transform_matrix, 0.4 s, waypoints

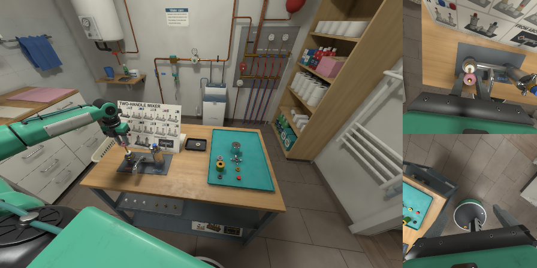R 420 -421 1142, 0 0 -100, -57 -82 0, 110. L 469 595 980, 0 0 -100, 27 -96 0, 29. Base. Camera 133 30 1478, 71 26 -65, 35 -94 0
right matrix: 0.822 -0.570 0.002 0.420 -0.570 -0.822 0.002 -0.421 0.000 -0.003 -1.000 1.142; gripper: 0.110
left matrix: 0.963 0.271 -0.002 0.469 0.271 -0.963 0.000 0.595 -0.002 -0.001 -1.000 0.980; gripper: 0.029
base: 0.000 0.000 0.000

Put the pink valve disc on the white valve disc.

right matrix: 0.822 -0.570 0.002 0.420 -0.570 -0.822 0.002 -0.421 0.001 -0.003 -1.000 1.142
left matrix: 0.963 0.271 -0.001 0.469 0.271 -0.963 0.000 0.595 -0.001 0.000 -1.000 0.970; gripper: 0.023
